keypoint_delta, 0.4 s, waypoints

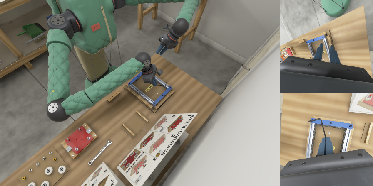R 109 856 553, 39 91 -13, -36 2 -93, 2. L 141 784 751, -46 88 -10, 86 47 20, 22. Base. Camera 974, 1 87 49, 100 -2 0

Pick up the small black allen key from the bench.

R400500539547469539563469545 L478496430447474487459457490 B500500500
